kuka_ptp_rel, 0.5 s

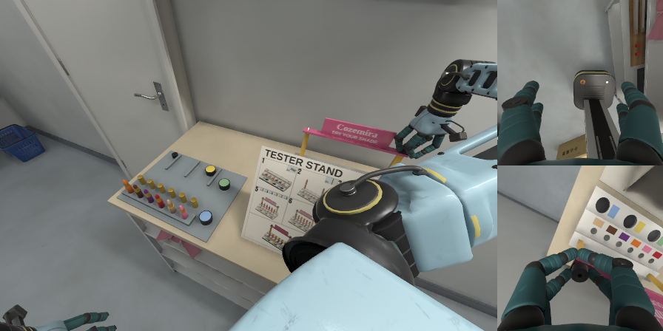R joints 53 138 -89 75 -56 74 70, 18 -726 218, 0 -1 -100, 74 68 0, 0, tips 19 -10 127, 19 4 126, -19 18 131, -19 -19 131. L joints 49 47 -67 119 -117 96 -24, 383 149 62, 0 0 -100, 0 -100 0, 112, tips 19 66 131, 19 -66 131, -19 -66 131, -19 66 131. Torso joints 754. Base. Head -50 45. Camera 103 -65 607, 45 -55 -70, -77 -64 0

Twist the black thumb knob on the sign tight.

R: PTP_REL {A1 -0.05, A2 0.02, A3 0.25, A4 0.25, A5 -0.31, A6 0.13, A7 1.81}
R: SET_thumb({thumb_x 0.0, thumb_y -0.8, thumb_z 0.5})
R: SET_index({index_x 0.0, index_y 0.6, index_z 1.1})
R: SET_middle({middle_x 0.0, middle_y 0.9, middle_z 0.1})
L: PTP_REL {A1 0.02, A2 0.04, A3 0.04, A4 0.03, A5 0.05, A6 0.02, A7 -0.01}
